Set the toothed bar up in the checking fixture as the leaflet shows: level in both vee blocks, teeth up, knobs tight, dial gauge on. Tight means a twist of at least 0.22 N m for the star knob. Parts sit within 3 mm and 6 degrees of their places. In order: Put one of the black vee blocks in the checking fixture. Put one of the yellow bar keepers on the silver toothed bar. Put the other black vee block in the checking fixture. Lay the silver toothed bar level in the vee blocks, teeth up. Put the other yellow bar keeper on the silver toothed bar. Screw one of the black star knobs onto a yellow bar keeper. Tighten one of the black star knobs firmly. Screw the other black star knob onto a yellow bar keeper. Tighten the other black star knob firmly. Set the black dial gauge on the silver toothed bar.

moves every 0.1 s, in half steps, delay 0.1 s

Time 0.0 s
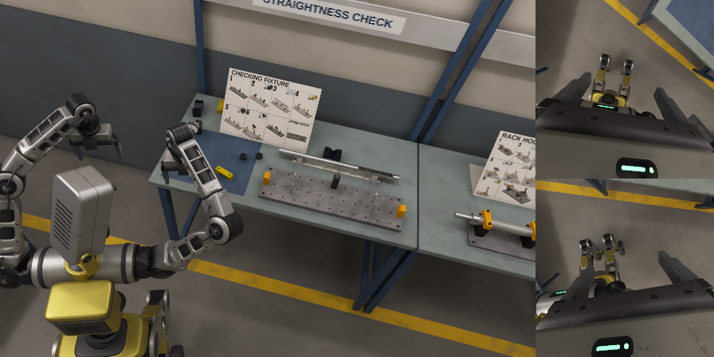C552 R453760443500600500600500509110e488739390 L384750456500600500600500509110e336730415

hold
B503500503
B509500511
B518500522
B528501533
B536502543
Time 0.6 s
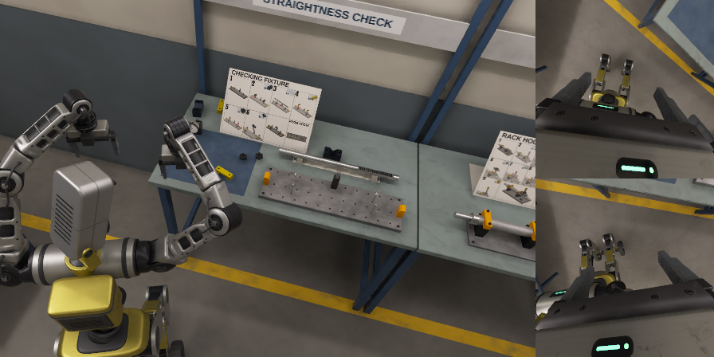C552 R448760455500600500599500515110e485739404 L378750463500600501599500515110e332730420

R497500503 L497502503 B543502551
R497500503 B550502559
B555503566
B559504571
B562504574
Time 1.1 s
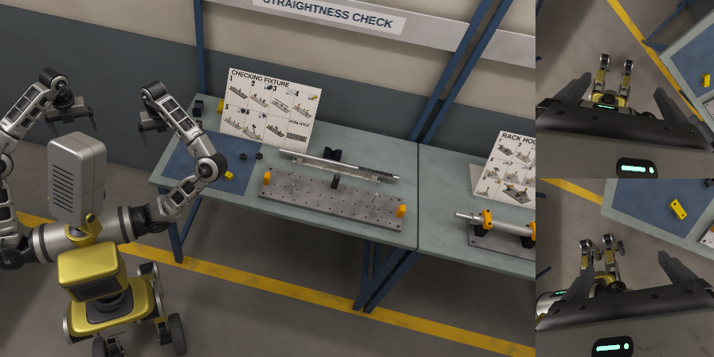C552 R420760496500600500593500538110e469739455 L351750488500600500593500538110e316730434

L497498499 B564505576
B564505577
L497500499 B563505576
B561504573
B558504569
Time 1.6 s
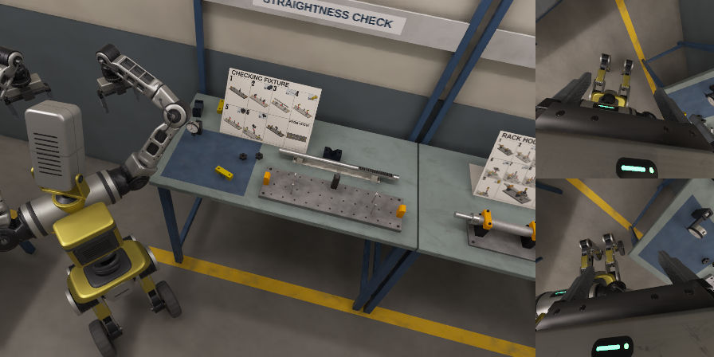C552 R379760533500600500579500561110e440739501 L313750506500600500579500561110e297730445

B553503563
B546502556
B540502548
B532502539
L502500499 B524501529
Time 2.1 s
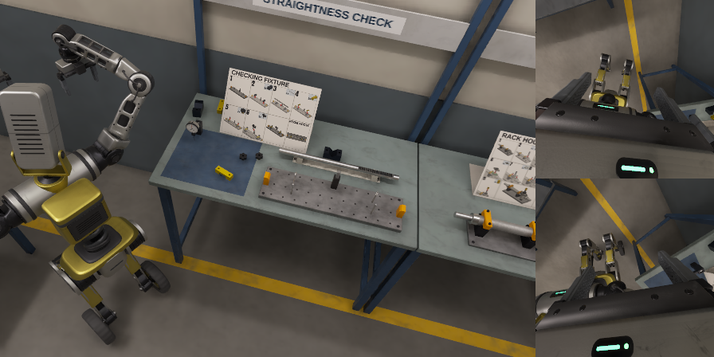C552 R335760555500600500563500578110e398739542 L278750514500600500563500578110e274730450

B515500519
R506500498 B507499508
L503498501 B502500499
B502500492
L500500500 B505500486
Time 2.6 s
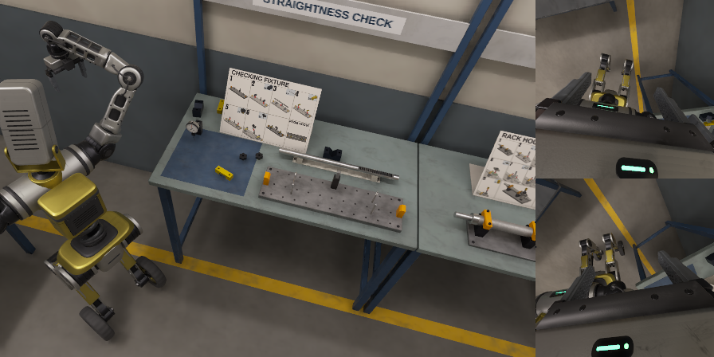C552 R330760557500600500561500579110e392739546 L274750515500600500561500579110e271730452

B509500480
B511500475
R501500502 B513499469
B515499464
R503500501 B517499459
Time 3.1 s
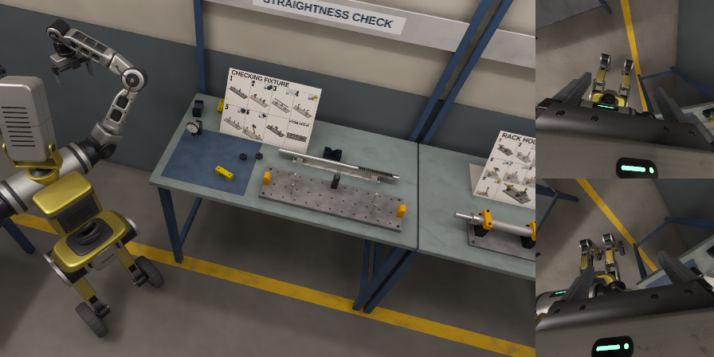C552 R335760561500600500568500573110e396739544 L275750524500600500568500573110e267730460

B519499454
B521499449
L503500501 B523499444
B525499440
B526499436
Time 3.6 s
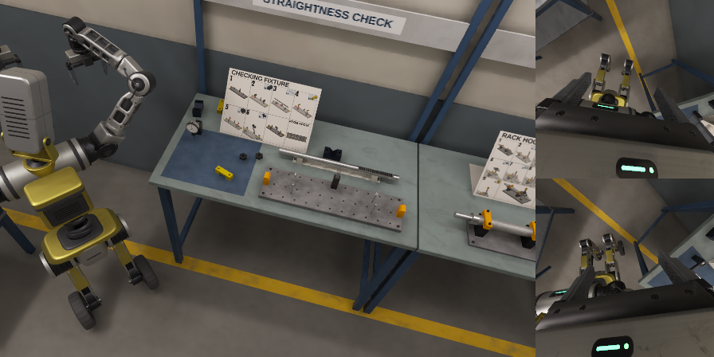C552 R349760567500600500582500557110e405739538 L282750545500600500582500557110e260730485

B527498432
B529498429
B530498426
B531498424
B532498422
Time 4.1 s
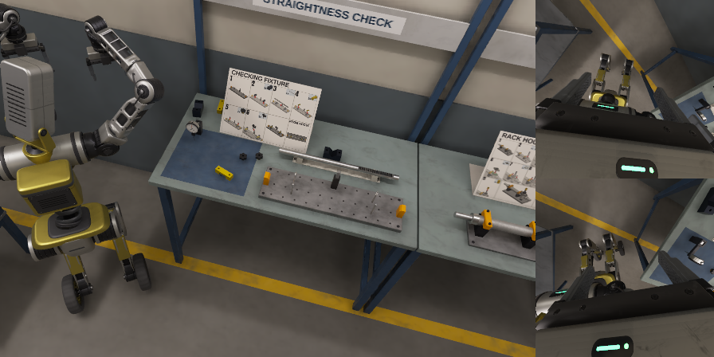C552 R367760571500600500595500532110e413739527 L297750568500600500595500532110e260730517

B533498420
B533497418
B533497417
B534497417
B534498417
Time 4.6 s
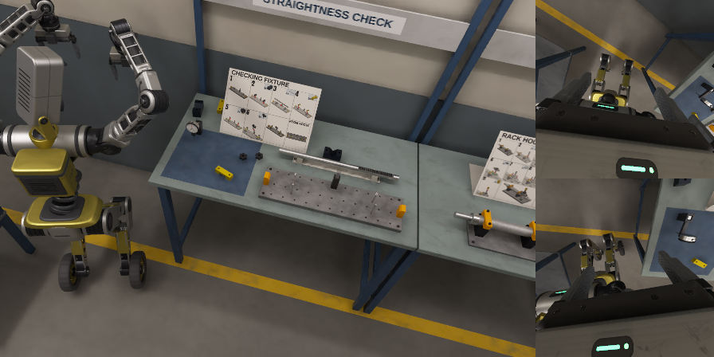C552 R389760568500600500600500500110e419739512 L322750587500600500600500500110e270730551

R500500500 B534498417
B533497417
L502500499 B533497419
B533498421
B532498422
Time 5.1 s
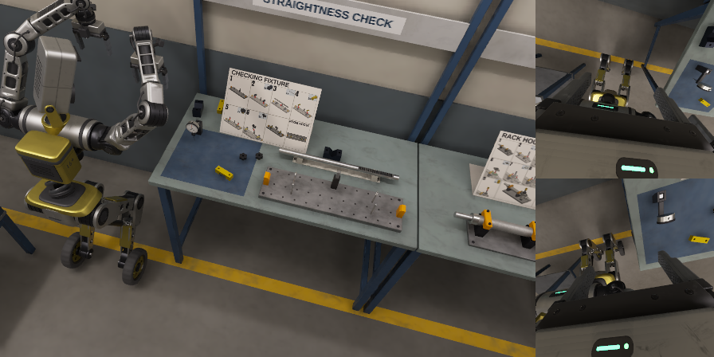C552 R409760560500600500595500469110e419739497 L351750599500600500595500469110e290730580

B530498424
B529498427
B528498431
B527498434
B526499437
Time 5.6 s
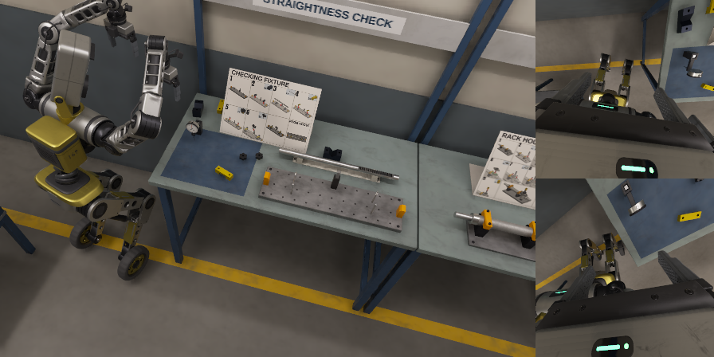C552 R423760547500600500583500444110e416739484 L378750601500600500583500444110e315730599

L500500500 B524499441
B522499446
B520499451
R500500500 B518499455
L498500501 B516499460
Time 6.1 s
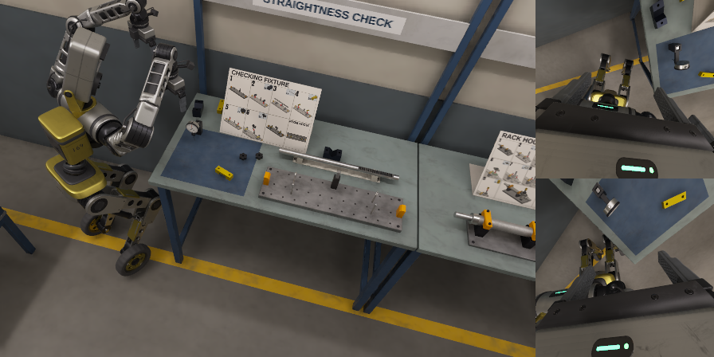C552 R431760535500600500570500428110e411739475 L398750597500600500570500428110e336730609

B514500466
B512500472
B510500477
R500500500 B507500482
R501500502 B505500488
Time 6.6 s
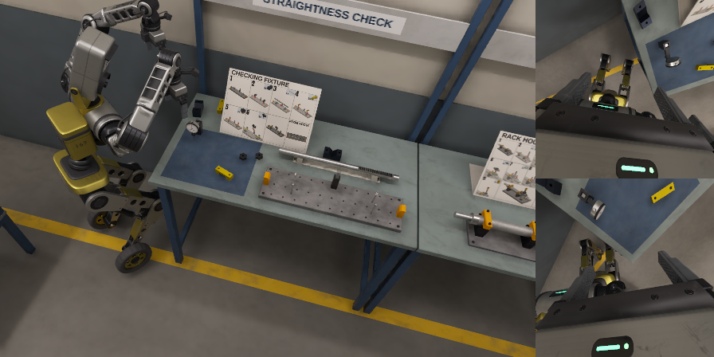C552 R434760529500600500562500421110e408739471 L408750594500600500562500421110e347730612

L498500501 B502500494
hold
hold
hold
hold
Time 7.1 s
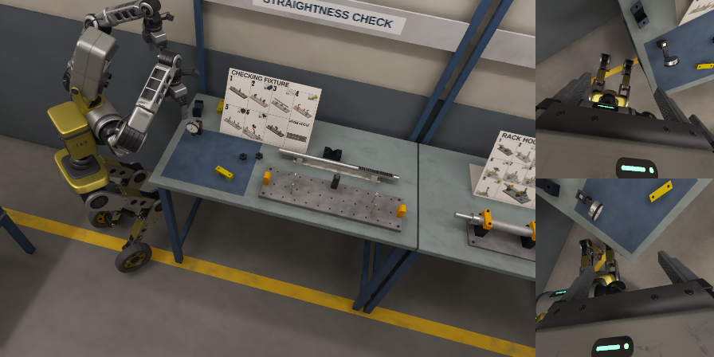C552 R434760529500600500561500421110e407739471 L408750594500600500561500421110e348730612

hold
L500502500
R500502500e503494495 Le494486508
Re505488490 Le491476513
Re507486487 Le490470516
Re507484487 Le491468518
Re506480486 Le489464518
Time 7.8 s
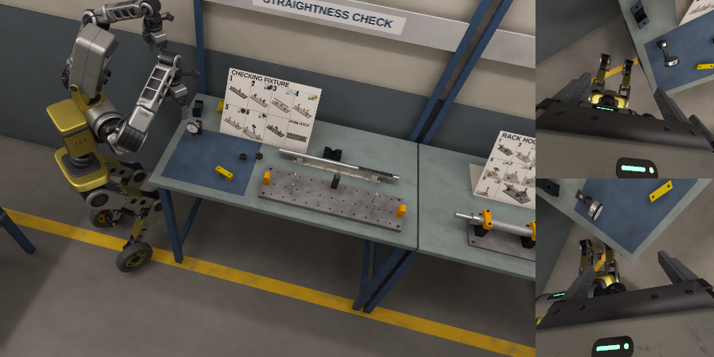C552 R434760529500600500561500421110e409736469 L408750594500600500561500421110e345724616

Re508478485 Le491462518
Re509478487 Le491460518
Re509478487 Le493462517
Re509480489 Le494464514
Re509482489 Le495468512
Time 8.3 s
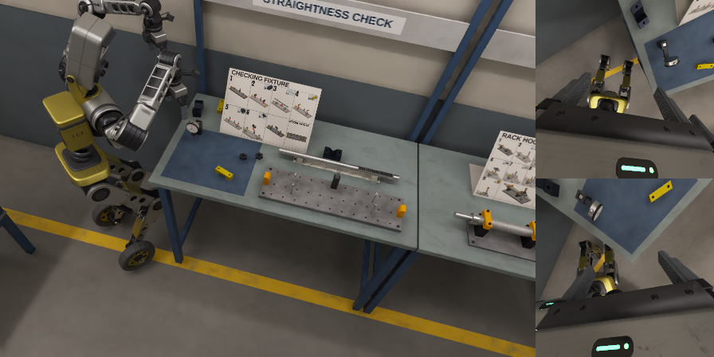C552 R434760529500600500561500421110e410731466 L408750594500600500561500421110e344715620

Re508484491 Le497472509
R500498500e506486494 L500498500e499478509
Re503490495 Le500484506
R500498500
hold
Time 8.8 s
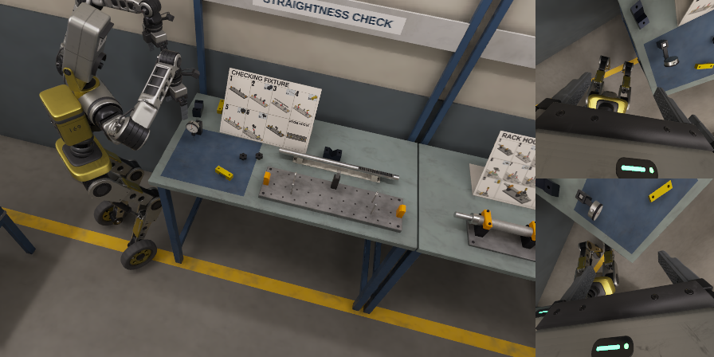C552 R434760529500600500561500421110e412727463 L408750594500600500561500421110e343708622

hold
hold
hold
L508510504500494500460
L517522507500488500460
L527538513500482500469
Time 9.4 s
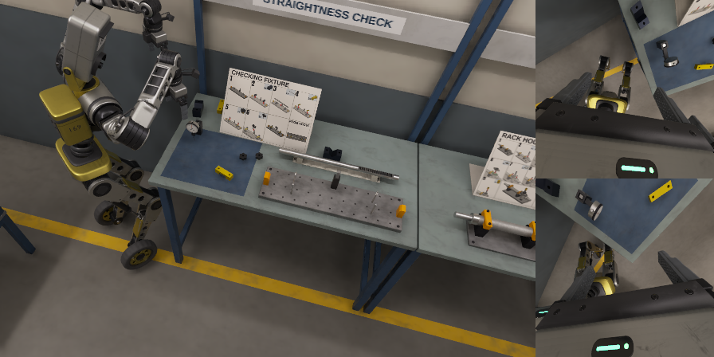C552 R434760528500600500561500421110e412727463 L409752594500600500563500423080e344708622

L537550518500476500500
L544558522500472500500e531514499
L547564523500468500500e532516496
L545564524500468500500e535522498
L545564524500468500500e535526500
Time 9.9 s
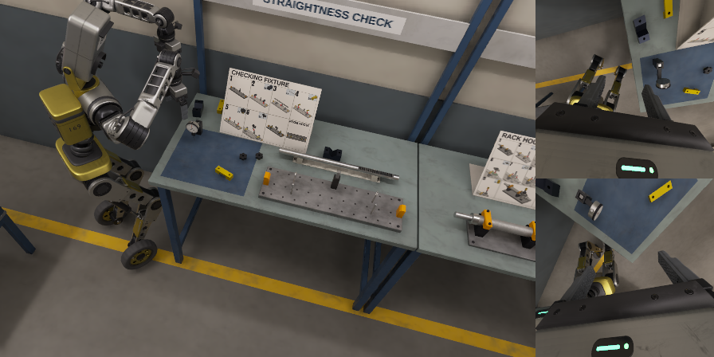C552 R434760529500600500561500421110e412726463 L420767599500600500581500441065e353713622

L547564523501468497500e537528497
L546564521501470497500
L544564522500470500500e542542508
L544566522500470500500e544554520
L539570519499474498500e538554520
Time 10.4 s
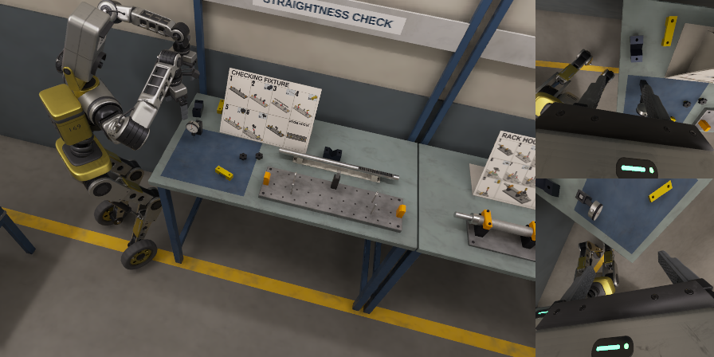C552 R434759528500600500561500421110e412726463 L433785606500600500595500468065e365725624

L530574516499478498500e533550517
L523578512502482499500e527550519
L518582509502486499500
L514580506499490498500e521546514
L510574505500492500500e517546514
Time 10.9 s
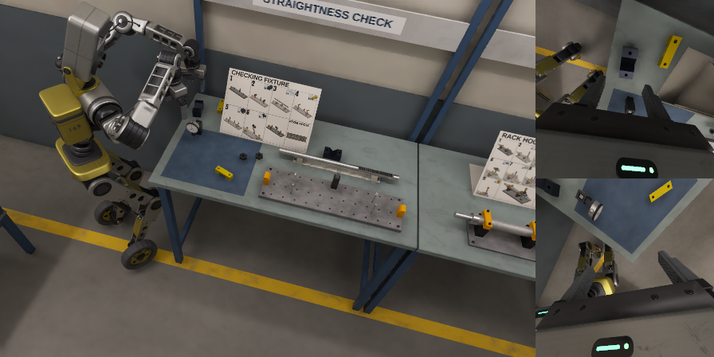C552 R434760529500600500561500421110e412726463 L440807609500600500599500486065e373739628

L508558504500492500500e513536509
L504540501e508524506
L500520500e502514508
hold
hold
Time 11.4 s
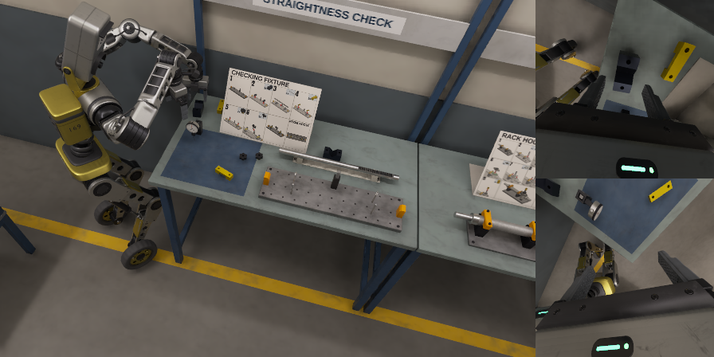C552 R434760529500600500561500421110e412726463 L442818610500600500600500490065e375745630

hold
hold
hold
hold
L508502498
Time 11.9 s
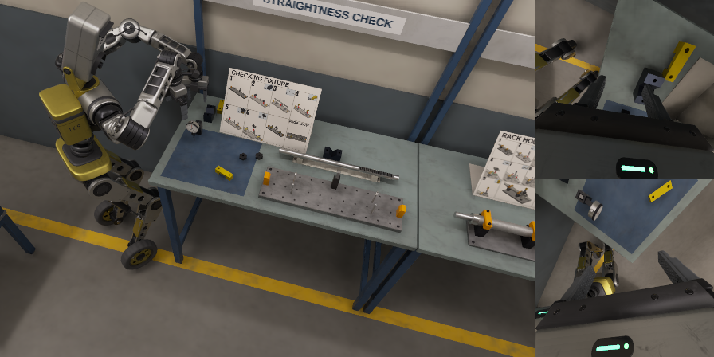C552 R434760529500600500561500421110e412726463 L442818610500600500600500490065e375745630

L515504493500502500500
L522508489500506500500
L527512487500508500500e520538483
L533514486500508500500
L535516485500508500500
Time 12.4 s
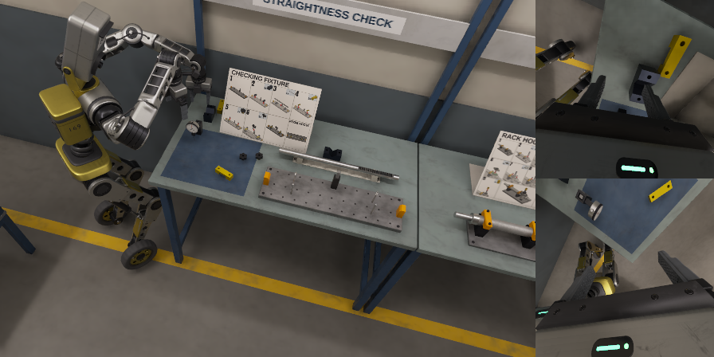C552 R434760528500600500561500421110e412726463 L446820608500600500599500486065e378750627

L527522487500508500500
L518530490e513540481
L510536497502502499500e508538493
L503540501e504526499
L500540500
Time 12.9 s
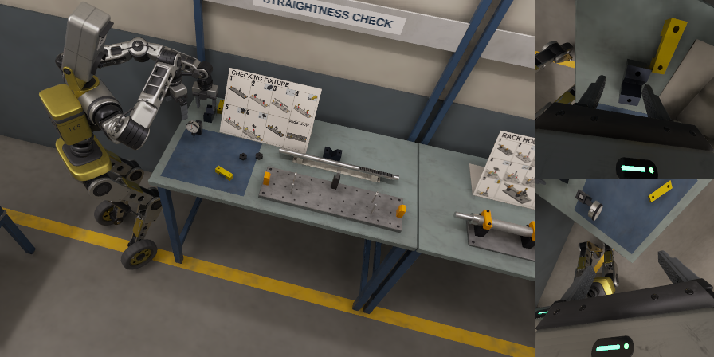C552 R434760529500600500561500421110e412726463 L452827605500600500598500481065e383761620

L499548503
L498552507
L495552512
L493550513501498510500
hold
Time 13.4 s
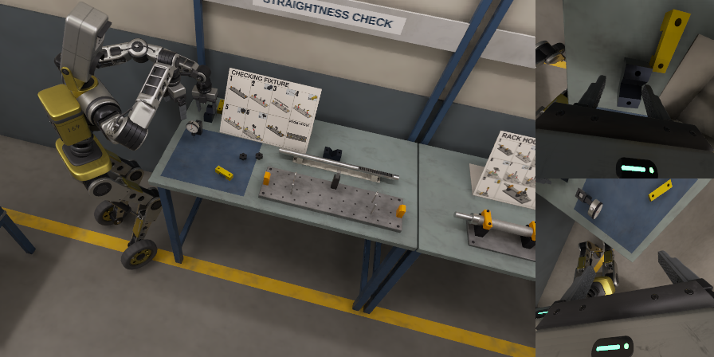C552 R433759528501600500561500421110e412726463 L453830603505600499598495480064e382762621

L491550513
hold
L492506500
L493486498
L498476501
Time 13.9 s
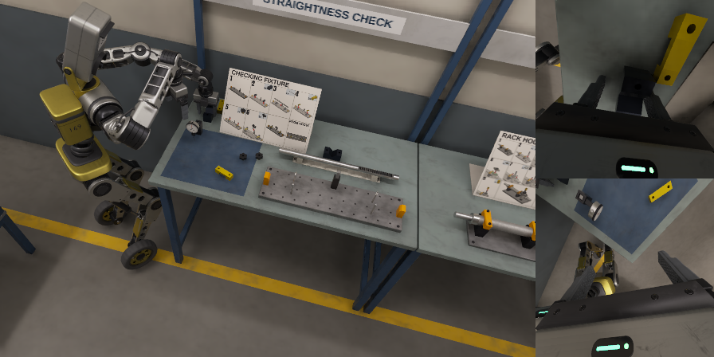C552 R434759528500600500561500421110e412726463 L453836605501600500598499481065e383766620

L501464502
L500458500
L498464501
L498470501
L500482500
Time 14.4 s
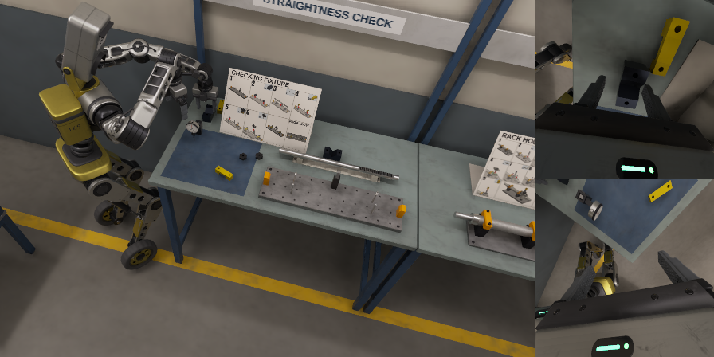C552 R434759528500600500561500421110e412726463 L452827605500600500598500481065e383761620

hold
hold
hold
L503502497
L506504494
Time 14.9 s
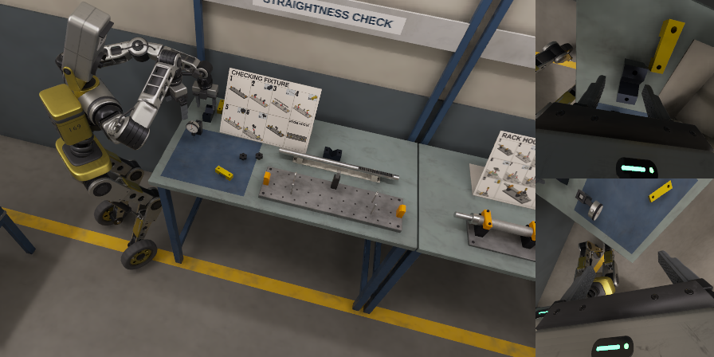C552 R434759529500600500561500421110e412726463 L453825605500600500598500481065e383761619

L512506492
L514510490
L510518493
L505524496
L501526497499500498500
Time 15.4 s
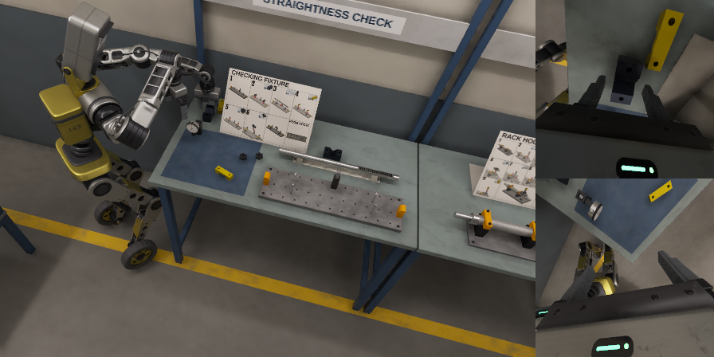C552 R434760528500600500561500421110e412726463 L455829603500600500598500481065e385766614

L500528500
L501526502
L500524500
L500518500e503520501
Re499502503 L501512502e501518502
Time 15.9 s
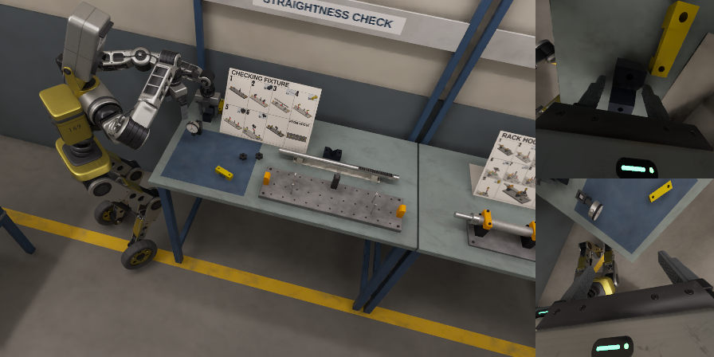C552 R434760528500600500561500421110e412727463 L455836603501600500598499481065e385770614

Le501510497
L500500500
hold
hold
L500500500500500500460
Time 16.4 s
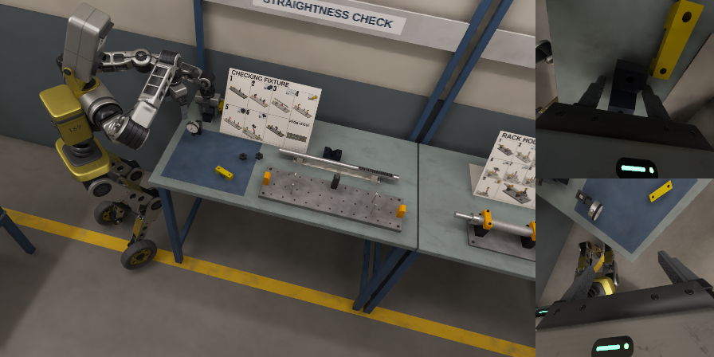C552 R434760529500600500561500421110e412727463 L455836603501600500598499481065e385771615

L500500500500500500460
L500500500500500500460
L500500500500500500490
L500500500500500500490
L500500500500500500490
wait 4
L500486500
L500470500
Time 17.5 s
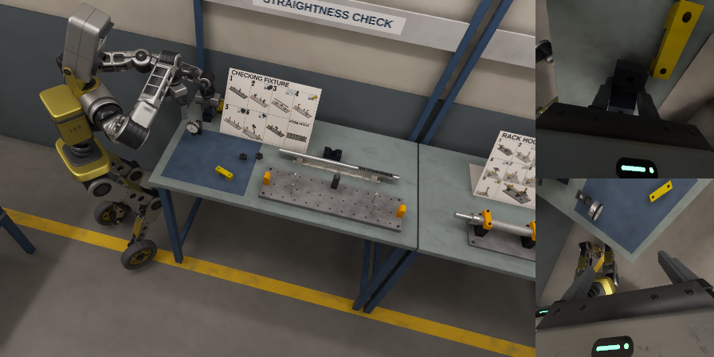C552 R434760529500600500561500421110e412727463 L455836603500600500598500481040e385770615

L498448501
L492428500
L480424504500502500500
L466432506
L450442509500502500500
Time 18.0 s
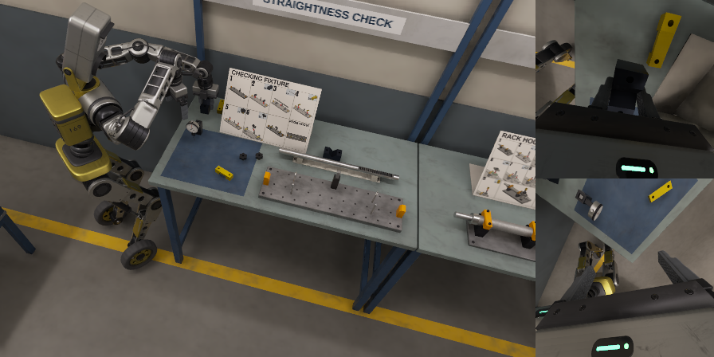C552 R434760529500600500561500421110e412727463 L451820604501600500598500480040e381758622

L440448510500504500500
L434450510
L432450511498504501500
L433454512499504503500
L431460513501504502500
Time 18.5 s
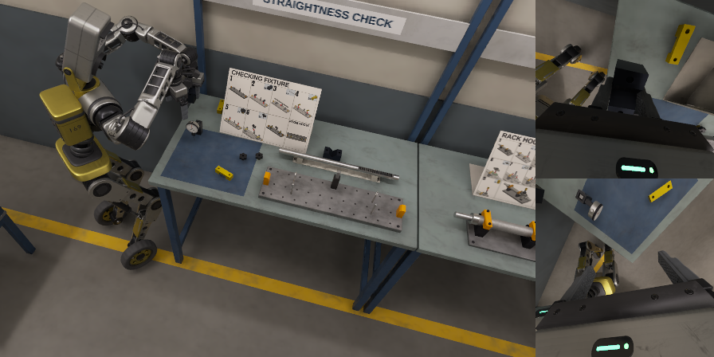C552 R434760529500600500561500421110e412727463 L433808607500600500597500476040e369745639

L429468514500506500500
L425476515498506501500
L423484515498506501500
L423486515500508500500
L423486513501508502500
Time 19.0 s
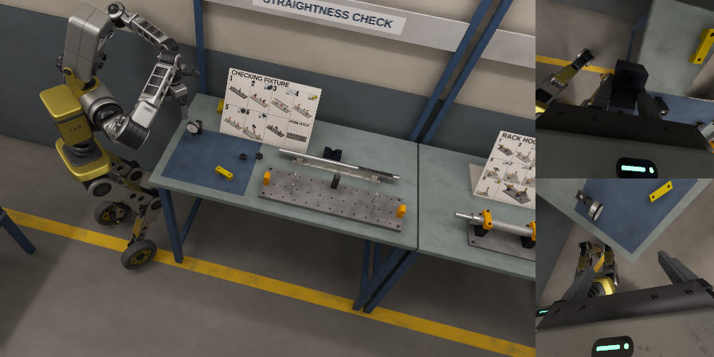C552 R434760529500600500561500421110e412727463 L413803611501600500595499470040e354738652

L423488513501506502500
L421490516500506500500
L421488516500508500500
L421488516498508501500e434494531
L423488515498508501500e433496527
